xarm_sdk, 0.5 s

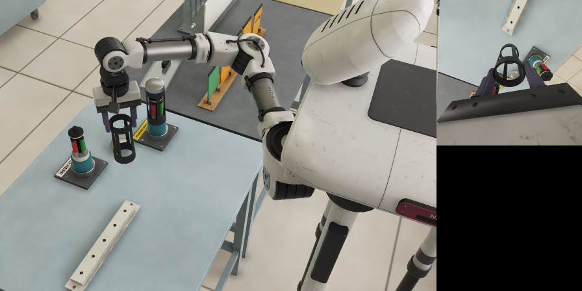R 709 -50 278, -1 0 -100, 76 65 -1, 58. Base. Camera 152 759 1205, 23 -66 -72, -93 -37 5
arm.set_servo_cartesian([708.6, -50.4, 278.3, -179.7, -0.3, 130.7])
arm.set_gripper_position(451)
base.move(0.0, 0.0, 0.0)

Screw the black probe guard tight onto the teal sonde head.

arm.set_servo_cartesian([815.6, -55.3, 331.6, -179.9, 0.2, 147.1])
arm.set_gripper_position(375)
